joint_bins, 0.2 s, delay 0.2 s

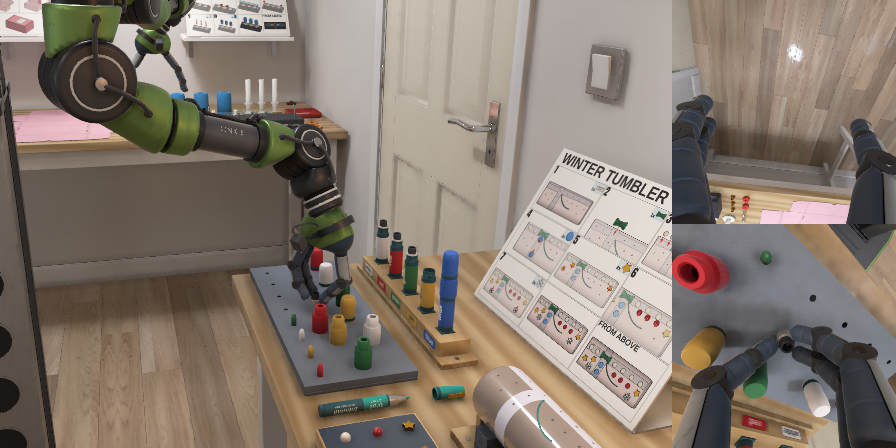R joints -14 -10 84 -32 -63 -102, 383 -180 27, -10 12 -99, -61 78 16, 12, tips 0 -15 145, 12 15 146, -12 15 146. L joints 65 32 64 -38 -110 -74, 253 741 238, 0 0 -100, -100 0 0, 126, tips 0 75 145, 12 -74 147, -12 -74 147. Torso joints 841. Base. Camera 22 -1178 519, 34 88 -33, 93 -36 2

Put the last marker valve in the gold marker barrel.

128 128 128 128 128 128 11 128 128 128 128 127 129 128 128 128 128 128 128 128 128 128 255 128 128 128 128 128 128 128 128 128 128 128 128 128
